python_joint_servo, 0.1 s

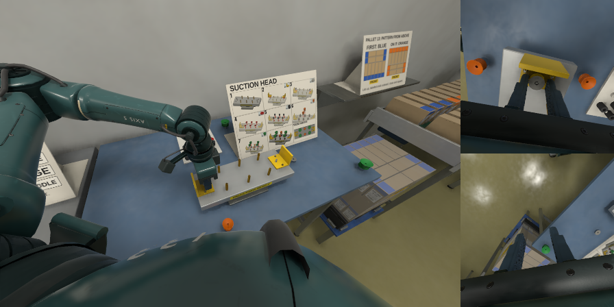R joints 120 72 -94 103 -75 112 -146, 390 -381 1152, 0 0 -100, 0 100 0, 40. L joints 98 48 -106 128 -92 79 -153, 344 160 946, 0 0 -100, 79 61 0, 28. Torso joints 412. Base. Head 15 46. Camera 107 21 1341, 67 18 -72, 26 -97 0
right.servo_j([2.094, 1.260, -1.636, 1.801, -1.303, 1.954, -2.553])
right.gripper.move(0.040)
left.servo_j([1.711, 0.836, -1.851, 2.236, -1.606, 1.373, -2.662])
left.gripper.move(0.028)
torso.move(0.412)
base.move(0.000, 0.000, 0.000)
head.move(0.262, 0.803)

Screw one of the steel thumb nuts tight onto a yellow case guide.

right.servo_j([2.096, 1.257, -1.634, 1.798, -1.302, 1.957, -2.552])
left.servo_j([1.706, 0.840, -1.842, 2.231, -1.597, 1.378, -2.217])
torso.move(0.411)
